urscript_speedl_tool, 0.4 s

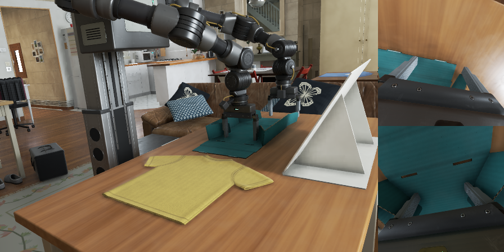R 168 323 1069, 0 100 0, -82 0 57, 110. L 407 310 1310, 0 100 0, 82 0 -57, 110. Base. Camera 338, -2 24 97, 100 8 0

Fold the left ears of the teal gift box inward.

speedl(in_tool([0.000, 0.000, 0.000, 0.00, 0.00, 0.00]), a=5) # right
rq_move(0) # right
speedl(in_tool([-0.096, -0.019, -0.001, 0.00, 0.00, 0.00]), a=5) # left
rq_move(0) # left
set_base([0.000, 0.000, 0.000])
